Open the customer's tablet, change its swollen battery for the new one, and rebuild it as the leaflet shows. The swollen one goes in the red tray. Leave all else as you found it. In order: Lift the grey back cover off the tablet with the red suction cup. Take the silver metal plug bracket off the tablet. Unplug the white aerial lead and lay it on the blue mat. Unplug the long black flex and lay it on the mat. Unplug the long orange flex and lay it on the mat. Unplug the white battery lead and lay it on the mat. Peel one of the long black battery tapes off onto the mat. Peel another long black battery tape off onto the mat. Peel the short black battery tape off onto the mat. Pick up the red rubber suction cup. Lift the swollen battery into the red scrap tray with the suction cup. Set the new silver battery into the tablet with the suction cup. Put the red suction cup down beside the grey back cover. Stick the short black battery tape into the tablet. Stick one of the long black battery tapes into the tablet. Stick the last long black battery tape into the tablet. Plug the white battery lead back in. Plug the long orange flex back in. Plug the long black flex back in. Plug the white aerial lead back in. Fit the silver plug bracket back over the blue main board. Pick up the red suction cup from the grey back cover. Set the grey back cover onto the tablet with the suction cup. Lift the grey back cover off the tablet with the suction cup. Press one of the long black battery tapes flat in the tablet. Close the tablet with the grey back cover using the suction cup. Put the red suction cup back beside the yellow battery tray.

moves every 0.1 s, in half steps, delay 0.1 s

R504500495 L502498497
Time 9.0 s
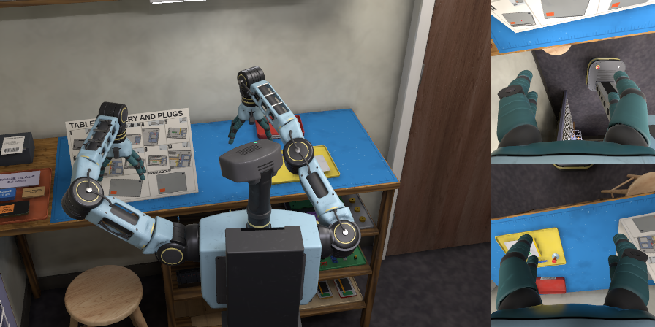C536 R511783681502600500401502489112t519434631i519566631m481566631r481434631e544762622 L404791636502600500600498505112t519566631i519434631m481434631r481566631e396758565

R504496495e499498502 L502494497
R504484495e500486500 L502482497e500482503
R504466495e497468500 L501464498e500466503
R505448496e491456496 L504446498e502450504
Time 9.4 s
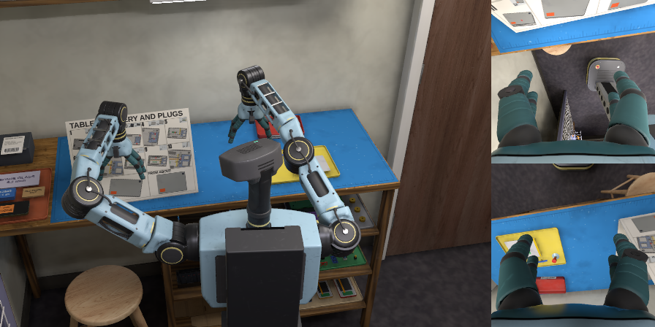C536 R511781681502600500401502489112t519434631i519566631m481566631r481434631e544760622 L404788636502600500600498505112t519566631i519434631m481434631r481566631e396755565

R504434495e486446495 L504432498e505438504
R502430497e489442495 L502428497e505434504
R502434497e494442498 L501432498e503436502
R504436498e498442499 L501436498e502438504
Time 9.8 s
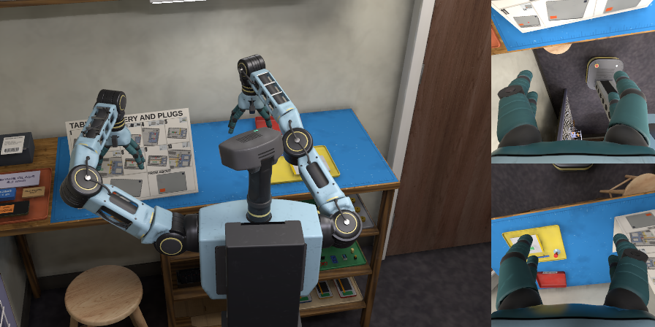C536 R511770681501600501401501489112t519434631i519566631m481566631r481434631e542751622 L404777636502600500600498505112t519566631i519434631m481434631r481566631e397745566

R504440498e500442500 L503440500e500440503
R504442498e502442501 L504442498e499442502
R502450497e508442506 L502450497e497446500
R502464497e513454507 L502464497e497458500
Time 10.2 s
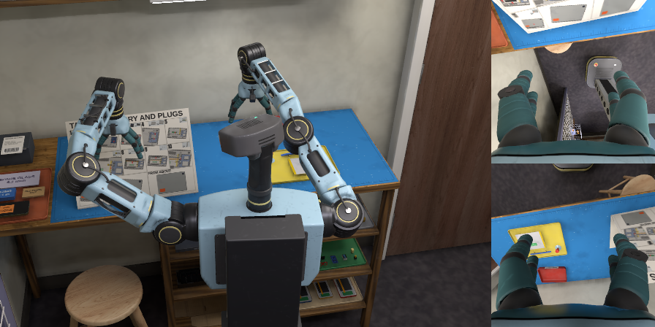C536 R511760681501600501401502490112t519434631i519566631m481566631r481434631e542741622 L404768636502600500600498505112t519566631i519434631m481434631r481566631e397735566

Re511474505
hold
hold
hold
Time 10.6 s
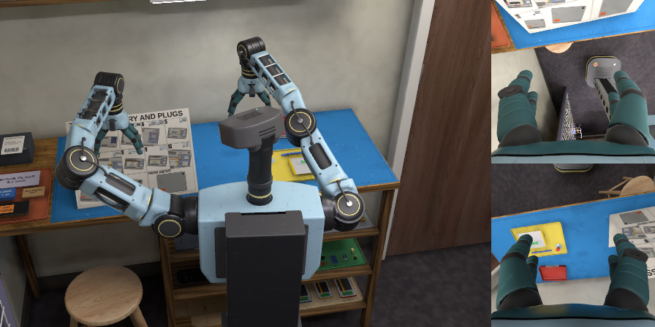C536 R511758681502600500401502489112t519434631i519566631m481566631r481434631e544737622 L404766636502600500600498505112t519566631i519434631m481434631r481566631e396733565

L502496497
hold
hold
R505500496502498501500
R509502501502490501500
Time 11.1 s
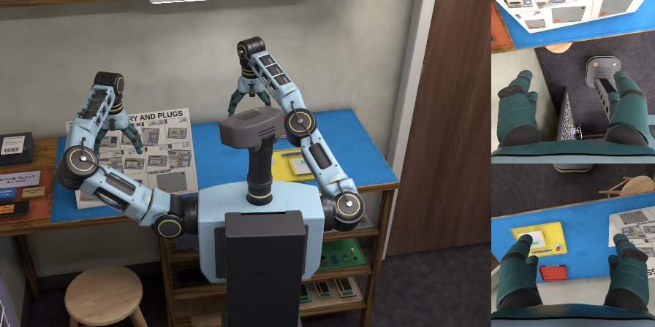C536 R511758681502600501401502489112t519434631i519566631m481566631r481434631e544737623 L404766636502600500600498505112t519566631i519434631m481434631r481566631e396732565

R517504507502478504500
R525506516501462506500
R534508522504446508500
R539512528507432510500
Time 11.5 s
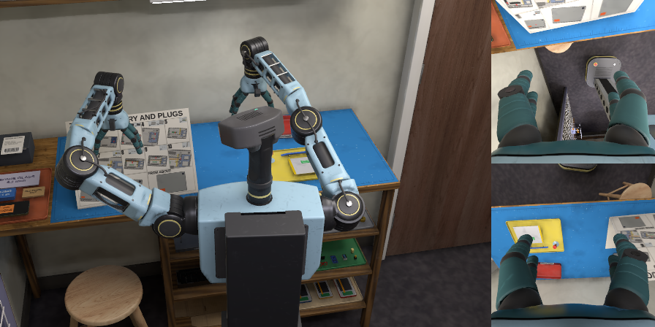C536 R514759685499600502404499472112t519434631i519566631m481566631r481434631e549737625 L404766636502600500600498505112t519566631i519434631m481434631r481566631e396732565

R546512531512418511500
R555512533515404513500
R562512530519392514500
R566510525527382514500
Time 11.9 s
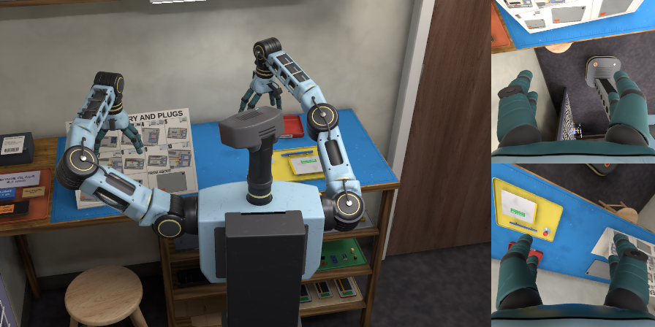C536 R521761692490599506431498428112t519434631i519566631m481566631r481434631e564737628 L404766636502600500600498505112t519566631i519434631m481434631r481566631e396732565

R570508519537374514500
R573504511546368511500
R577502499556362508500
R585508492560362499500
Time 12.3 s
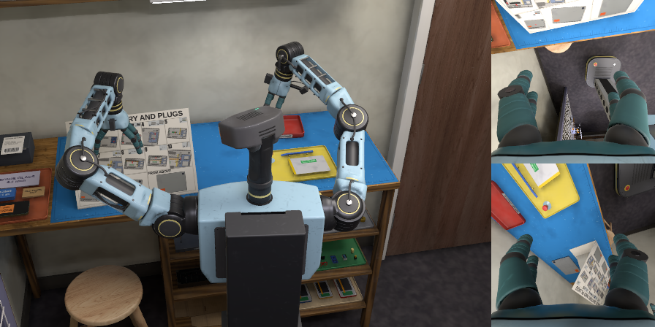C536 R530762696475595517497517401112t519434631i519566631m481566631r481434631e587740629 L404766636502600500600498505112t519566631i519434631m481434631r481566631e396733565

R592528485559364486500e631538466
R599550480556368474500e618538460
R600568471553372464500e609540453
R596576463548376461500e599542448
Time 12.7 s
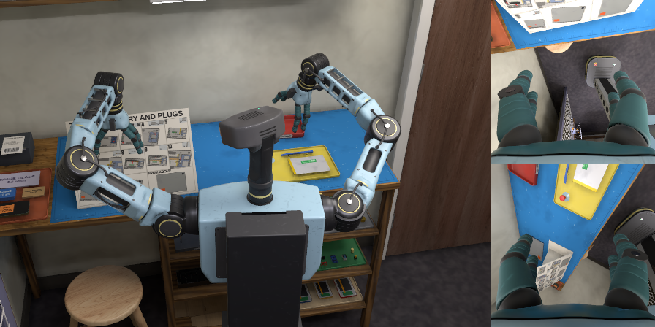C536 R544769692469591527573541445112t519434631i519566631m481566631r481434631e608746622 L404766636502600500600498505112t519566631i519434631m481434631r481566631e396732565

R589578456547380460500e590544444
R578576450541384461500e581542440
R567572445537390463500e571540440
R554566443533398465500e561536440
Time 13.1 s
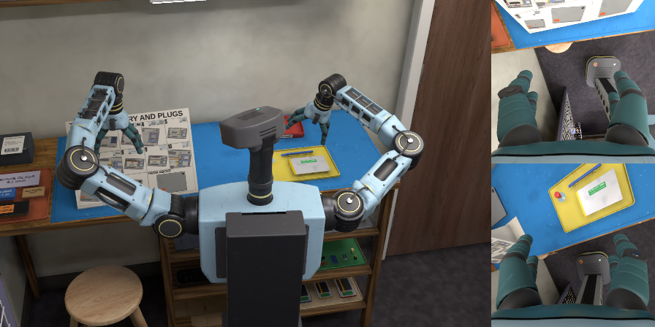C536 R555781683471591529595530503112t519434631i519566631m481566631r481434631e622753612 L404766636502600500600498505112t519566631i519434631m481434631r481566631e396733565

R544558443531408468500e551534443
R536552447527418473500e543530447
R528544451522430476500
R521536458519442481500
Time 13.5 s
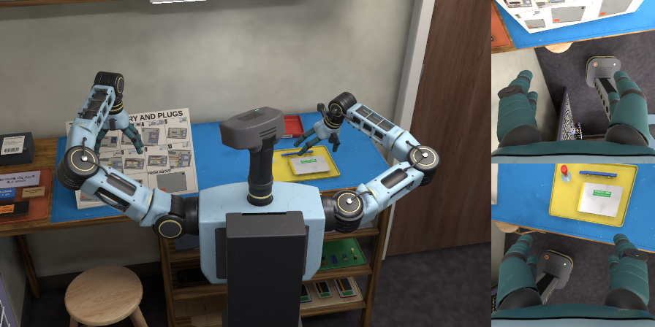C536 R562792672472591531583507556112t519434631i519566631m481566631r481434631e630758603 L404766636502600500600498505112t519566631i519434631m481434631r481566631e396733566

R515526466513456485500
R509516474509470491500
R505508484504482495500
R503504492
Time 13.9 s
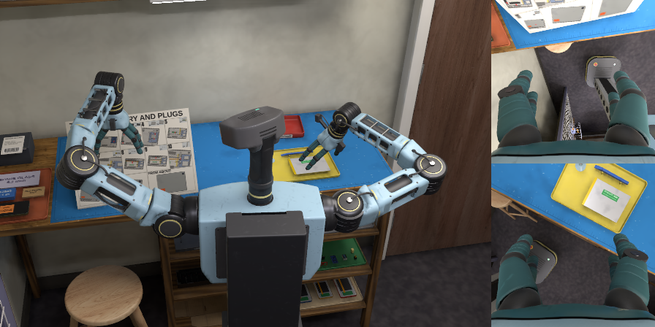C536 R563795668471591531572499569112t519434631i519566631m481566631r481434631e633761598 L404766636502600500600498505112t519566631i519434631m481434631r481566631e396732566

hold
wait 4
R500498497
R501496496
hold
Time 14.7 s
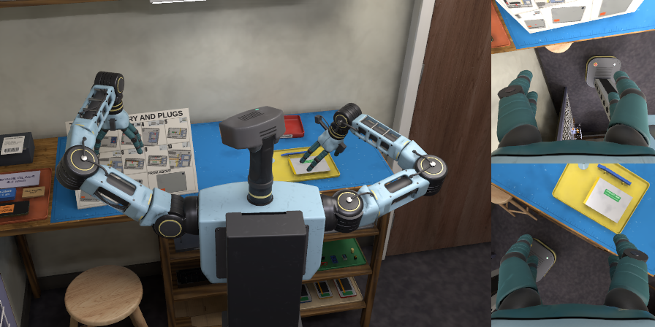C536 R563795668471591530572500570112t519434631i519566631m481566631r481434631e633761598 L404766636502600500600498505112t519566631i519434631m481434631r481566631e396732566

hold
hold
hold
B503499504
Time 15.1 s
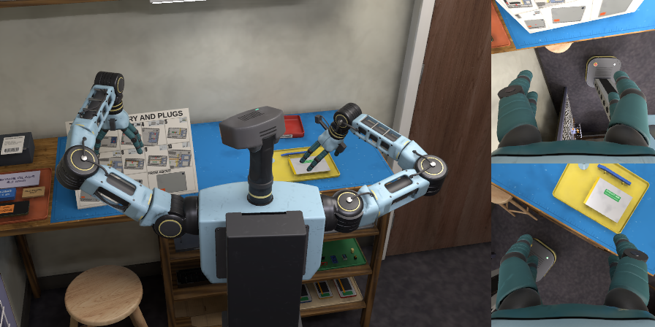C536 R564794667471591530572500570112t519434631i519566631m481566631r481434631e633761598 L404766636502600500600498505112t519566631i519434631m481434631r481566631e396732566

B509497514
B519494529
B528491543
B536489555
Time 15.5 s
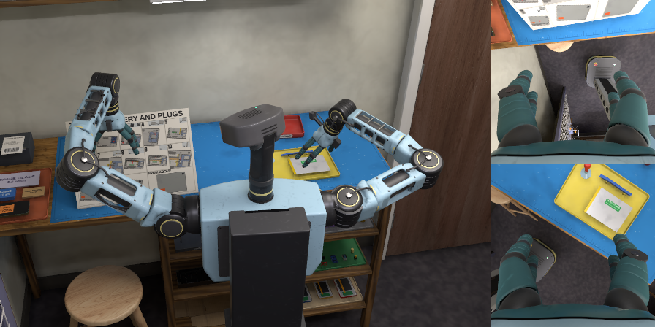C536 R556794677469591528566499575112t519434631i519566631m481566631r481434631e631761614 L400765634502600501599498513112t519566631i519434631m481434631r481566631e397732564

B543488565
B548487572
B550486575
B550486576
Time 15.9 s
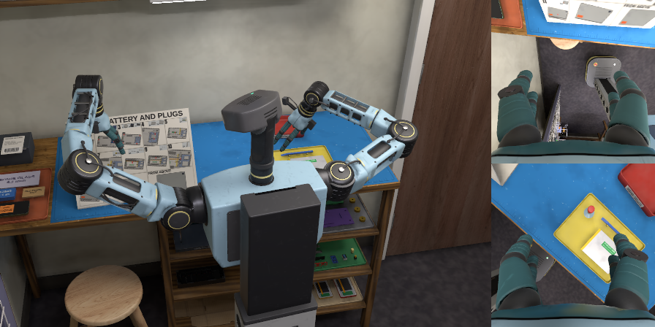C536 R533795704464591521550500587112t519434631i519566631m481566631r481434631e619761656 L388766630502600501595498533112t519566631i519434631m481434631r481566631e400732560

B548486573
B544487568
B539489559
B532491549
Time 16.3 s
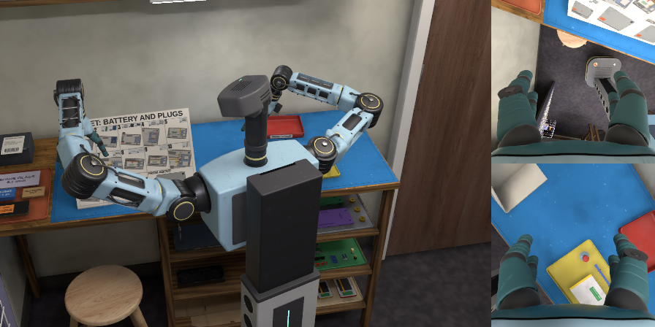C536 R505795724460591513531500595112t519434631i519566631m481566631r481434631e599761694 L378766623502600501586498551112t519566631i519434631m481434631r481566631e403733556

R500498496 B523493535
B513495521
hold
hold
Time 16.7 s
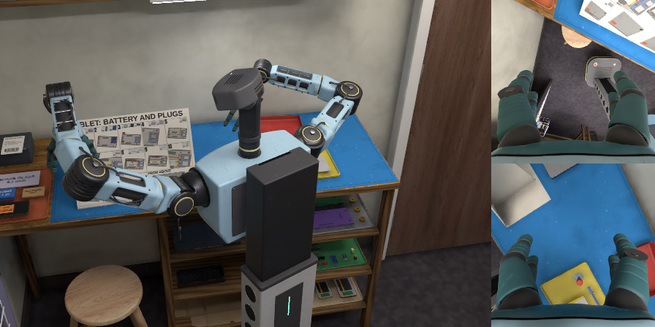C536 R494795729460591511524500597112t519434631i519566631m481566631r481434631e590761706 L375766619502600501582498557112t519566631i519434631m481434631r481566631e405733554

hold
hold
hold
hold
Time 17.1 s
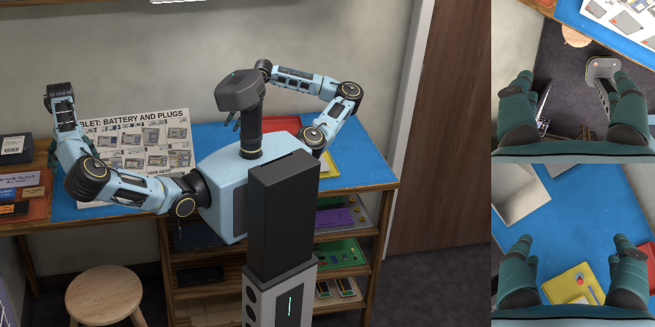C536 R494795729460591511525500597112t519434631i519566631m481566631r481434631e590761706 L375766619502600501582498557112t519566631i519434631m481434631r481566631e405732555

hold
hold
E495503
E476513
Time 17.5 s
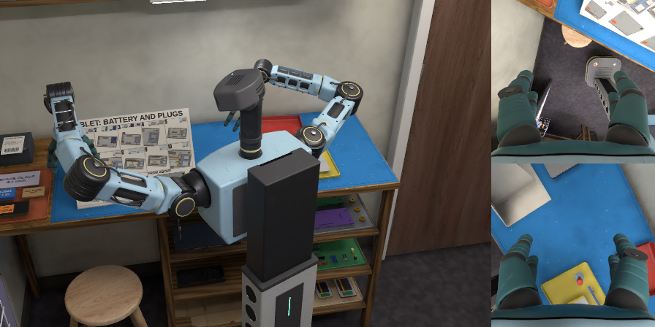C536 R494795729459591511525500597112t519434631i519566631m481566631r481434631e590761706 L375766619502600501582498557112t519566631i519434631m481434631r481566631e405732555

E446530
E411549
E382565
E364575
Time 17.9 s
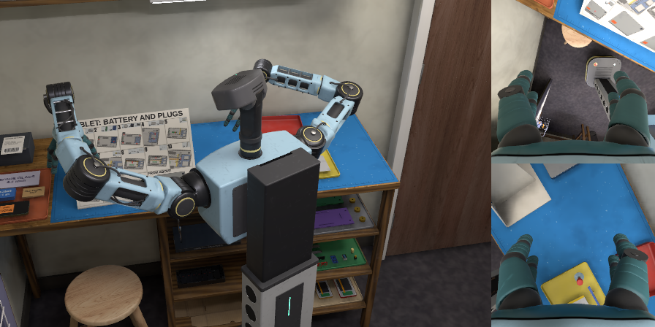C536 R494795729460591511525500597112t519434631i519566631m481566631r481434631e590761706 L375766619502600501582498557112t519566631i519434631m481434631r481566631e405732555

E359577
E369572
E393559
E428540
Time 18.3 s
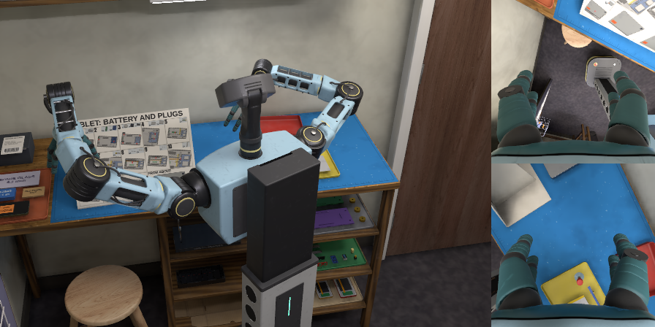C536 R494795729460591511525500597112t519434631i519566631m481566631r481434631e590761706 L375766619502600501582498557112t519566631i519434631m481434631r481566631e405732555

hold
hold
hold
hold
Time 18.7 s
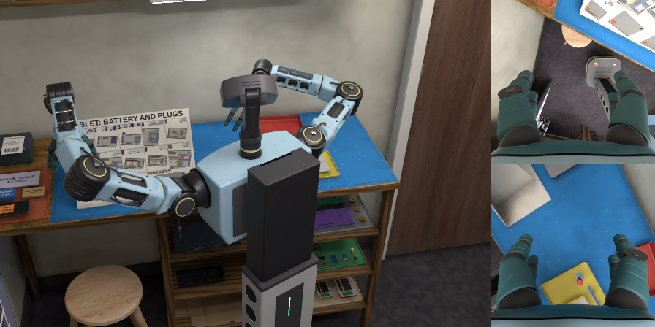C536 R494795729460591511525500597112t519434631i519566631m481566631r481434631e590761706 L375766619502600501582498557112t519566631i519434631m481434631r481566631e405732555

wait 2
R498502500t500501500i500499500m500499500r500501500
R484510507502500502500t500505500i500495500m500495500r500505500
R467520516501500504500
R449528525503498509500t500505500i500496500m500496500r500504500
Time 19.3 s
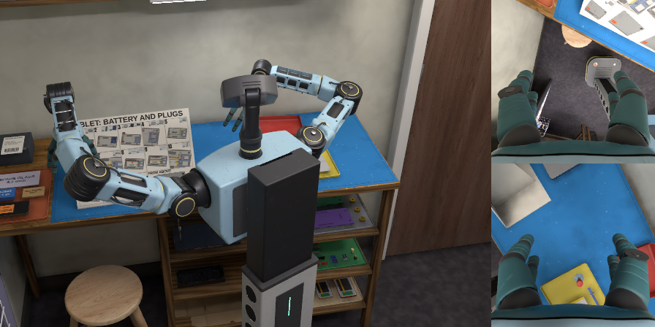C536 R492796730459590511524500597107t519438631i519562631m481562631r481438631e588761707 L375766619502600501582498557112t519566631i519434631m481434631r481566631e405732555

R437536534502498511500i500498500m500498500r500502500
R431540537504498513500t500509502i500486503m500486503r500514503
R426542538506498513500t500501500i500498500m500498500r500502500
R424542537506498513500t500509501i500485502m500485502r500515502
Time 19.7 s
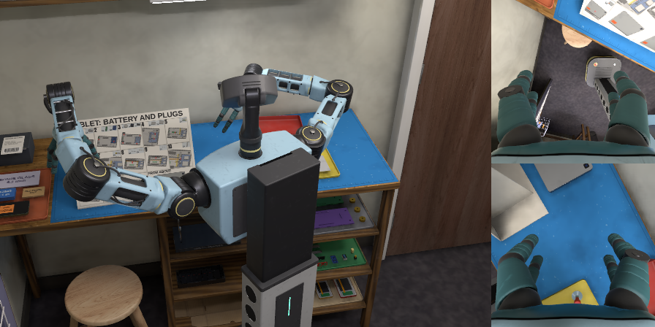C536 R481802736454588511523500597093t519445632i519554633m481554633r481446633e581762711 L375766619502600501582498557112t519566631i519434631m481434631r481566631e405732555

R424542537506498513500t500497499i500504499m500504499r500496499
R423542535505498515500i500505498m500505498r500495498
R421540533505498515500
R420540529506500513500e434512517
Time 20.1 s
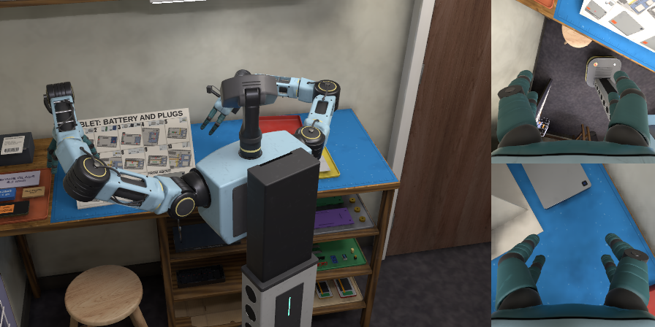C536 R466810743447584513522499598099t519442631i519557631m481557631r481443631e571765715 L375766619502600501582498557112t519566631i519434631m481434631r481566631e405733555

R417538522504500511500
R412536513504500511500
R411536509
R410534504505498509500
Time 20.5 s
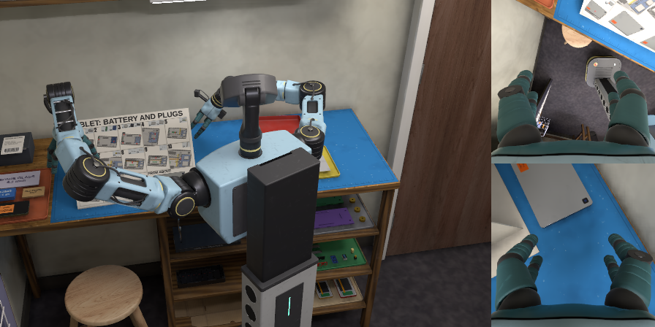C536 R454815745443581513522499598100t519442631i519558631m481558631r481442631e559767717 L375766619502600501582498557112t519566631i519434631m481434631r481566631e405732554

R410534502505498509500
R409532500504498511500
R409530498
R409528498503500507500
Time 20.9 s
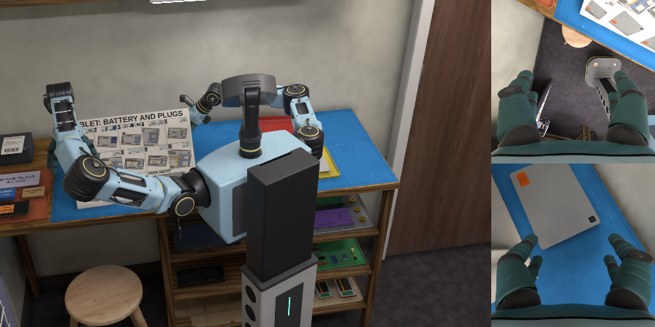C536 R438821746440579514520499598100t519442631i519558631m481558631r481442631e545771717 L375766619502600501582498557112t519566631i519434631m481434631r481566631e405732554

R409524496
R414520495501500504500
R420516494
R430512494
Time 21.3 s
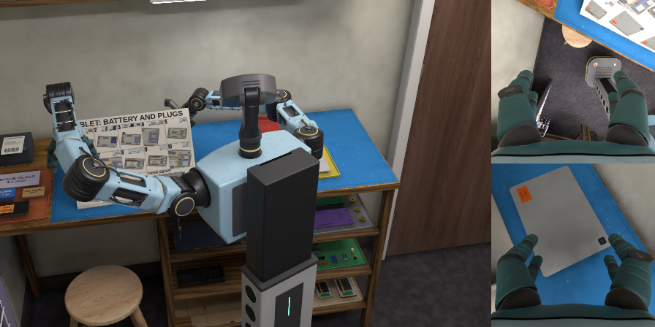C536 R424825746438578513520499598100t519442631i519558631m481558631r481442631e529774713 L375766619502600501582498557112t519566631i519434631m481434631r481566631e405732554

R445510492
R465506494
hold
hold
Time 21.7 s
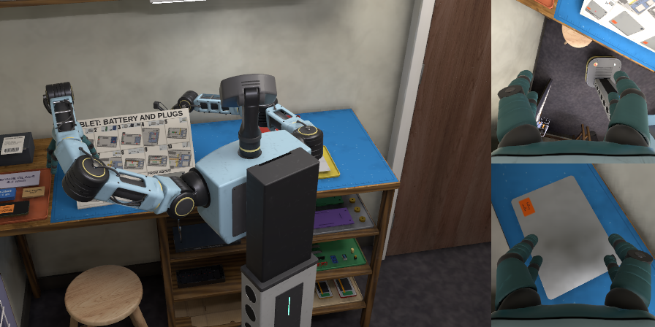C536 R416827745438577514520499598100t519442631i519558631m481558631r481442631e521776709 L375766619502600501582498557112t519566631i519434631m481434631r481566631e405732554

hold
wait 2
R502500498
R502504500
R502506500
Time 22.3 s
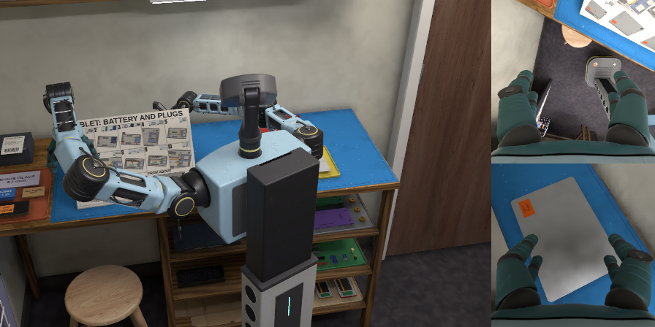C536 R416827745438577514520498598100t519442631i519558631m481558631r481442631e520776709 L375766619502600501582498557112t519566631i519434631m481434631r481566631e405732554

R504508499
R504508499
R504510499
R504510499
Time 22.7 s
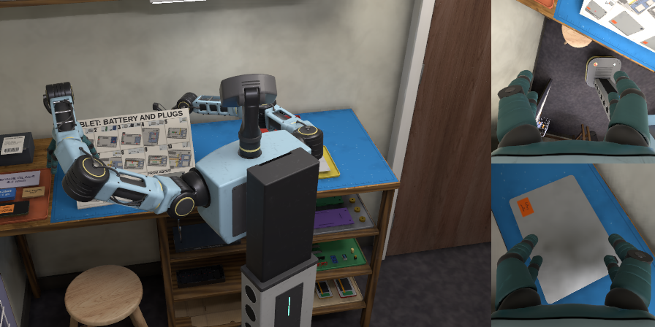C536 R416828745438577514520498598100t519442631i519558631m481558631r481442631e520777709 L375766619502600501582498557112t519566631i519434631m481434631r481566631e405732554

R504508499
R504508501
R504508501
R502510498
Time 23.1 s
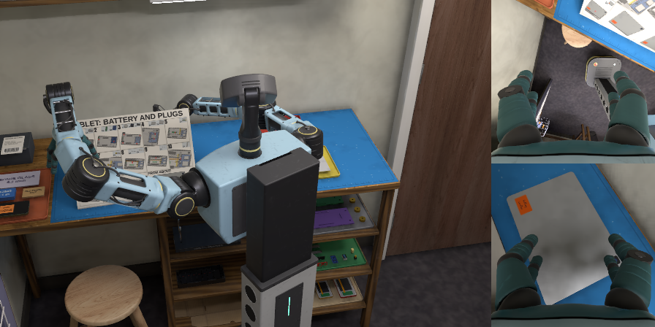C536 R416830745438577514520498598100t519442631i519558631m481558631r481442631e520778709 L375766619502600501582498557112t519566631i519434631m481434631r481566631e405732554

R502510498
R502510498
R502510498
R504508499502502500500
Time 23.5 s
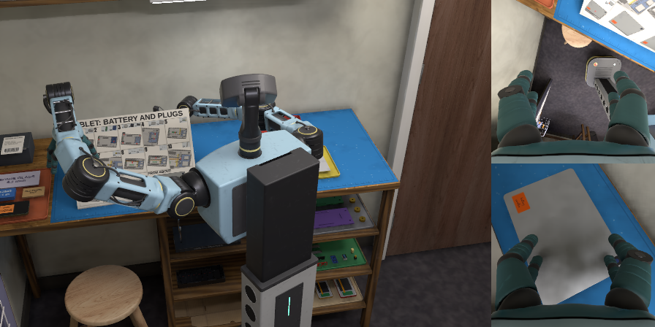C536 R416832745438577514520498598100t519442631i519558631m481558631r481442631e519779708 L375766619502600501582498557112t519566631i519434631m481434631r481566631e405732554

R504508499
R504508499
R504510499
R502512498
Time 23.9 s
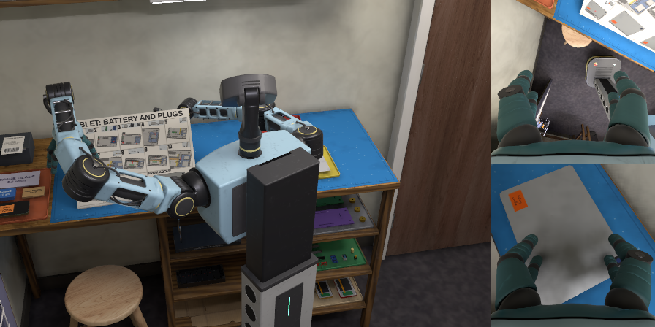C536 R416833745438577515521498598100t519442631i519558631m481558631r481441631e520779708 L375766619502600501582498557112t519566631i519434631m481434631r481566631e405732554

R502498498
hold
hold
hold
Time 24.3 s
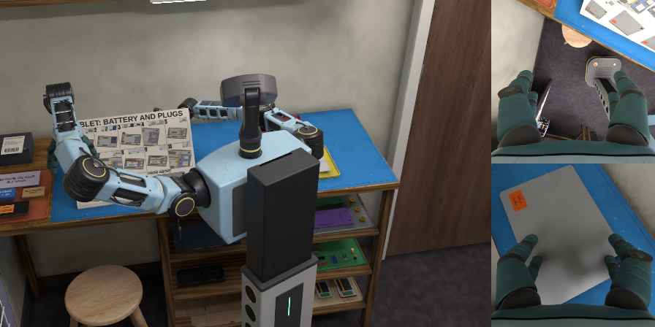C536 R416833745438577515521498598100t519442631i519558631m481559631r481442631e519779708 L375766619502600501582498557112t519566631i519434631m481434631r481566631e405732555

Rr500501501
hold
R502500498
R502504498
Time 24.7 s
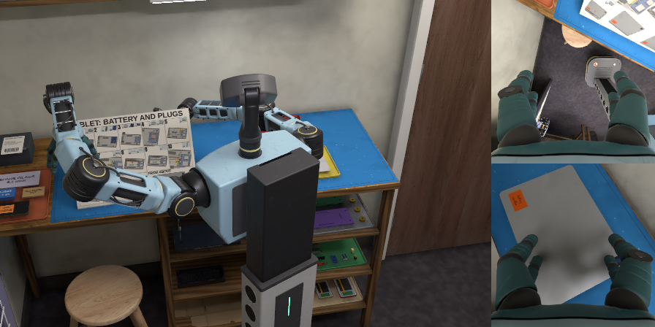C536 R416833745438577515521498598100t519442631i519558631m481559631r481442631e520779708 L375766619502600501582498557112t519566631i519434631m481434631r481566631e405732554

R502506498
R502508498
Rr500501500
hold
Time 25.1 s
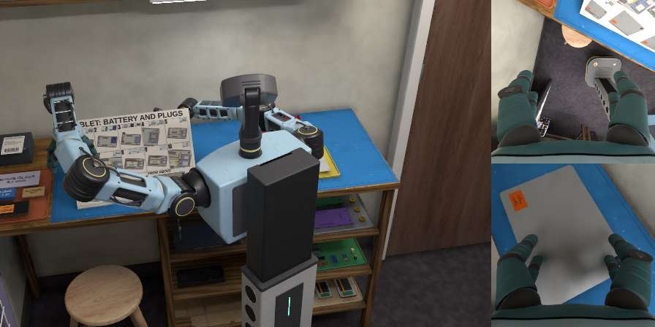C536 R416833745438577515521498598100t519442631i519558631m481559631r481442631e519779708 L375766619502600501582498557112t519566631i519434631m481434631r481566631e405732555

hold
Rm500499501
R506508499m500498501
R510508500
R518508503
R528508505
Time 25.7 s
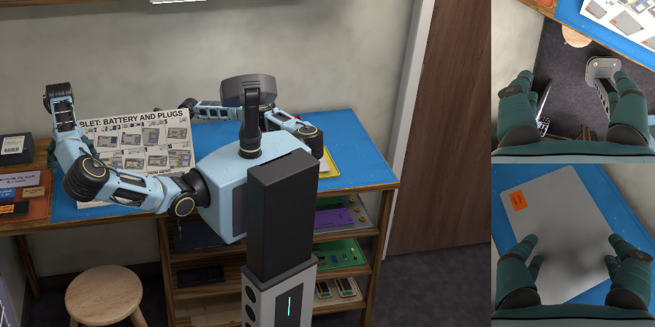C536 R416833745437577515521498598100t519442631i519558631m481559631r481442631e520779709 L374766619502600501582498557112t519566631i519434631m481434631r481566631e405732555

R535508506
R537508509m500498500
R537508509
R537508509r500503501
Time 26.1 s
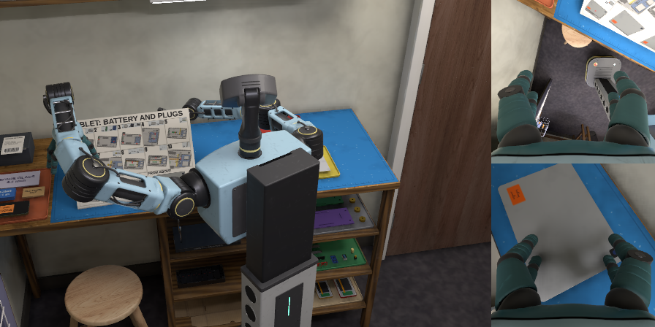C536 R421833746437576516521497598100t519442631i519558631m481556631r481440630e526779711 L375766619502600501582498557112t519566631i519434631m481434631r481566631e405732555

R537508509m500501500r500504501
R537508509r500505501
R537506509m500502500
R537506509r500507502
